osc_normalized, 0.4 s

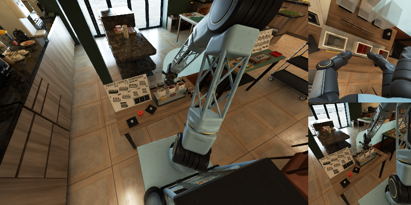R 660 -177 244, 39 -20 -90, 33 -88 34, 45, tips 0 -35 176, 30 122 159, 0 33 178, -30 125 157. Base. Camera 11 181 937, 57 -18 -80, -30 -96 0

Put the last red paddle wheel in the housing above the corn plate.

[-0.085, 0.278, -0.056, -0.082, 0.209, 0.391, 0.40, 0.000, 0.000, 0.000, 0.000, 0.000, 0.000, 0.000, 0.000, 0.000, 0.000, 0.000, 0.000, 0.000, 0.000, 0.000]
